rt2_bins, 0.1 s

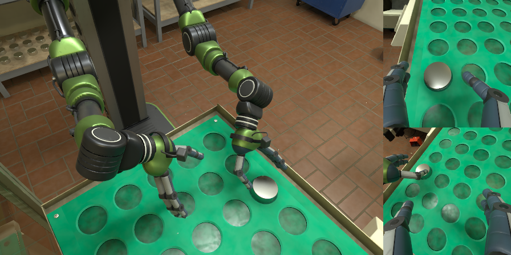R 837 -182 170, 47 40 -78, 59 -81 -6, 126, tips 0 -75 145, 12 74 146, -12 74 147. L 902 15 79, 71 -4 -71, -8 -100 -2, 101, tips 0 39 146, 12 -79 145, -12 -79 145. Camera 1059 -354 726, -49 38 -78, 58 81 3

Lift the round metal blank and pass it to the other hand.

0 128 128 125 128 128 128 0 128 128 128 128 128 128 128 128 128 128 128 125 128 128 128 50 128 128 128 128 128 128 128 128 128
